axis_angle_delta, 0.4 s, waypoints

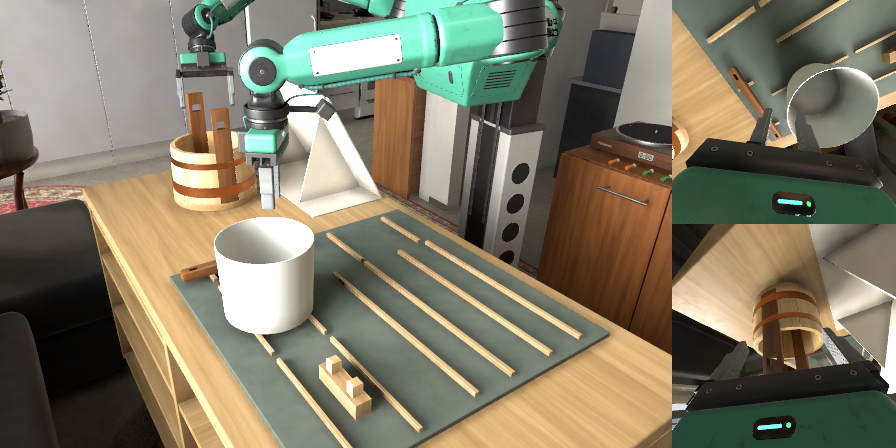R 699 -159 196, 11 51 -85, -98 20 0, 110. L 721 424 178, 1 1 -100, 49 87 1, 34. Base. Camera 953 1207 541, -36 -81 -45, -91 41 0

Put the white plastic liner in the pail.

right position: 0.0 0.0 0.0; rotation: -0.55 0.37 -0.75 0.5
left position: -0.1 0.5 -0.2; rotation: 0.53 -0.09 -0.85 1.4
base: 0.0 0.0 0.0
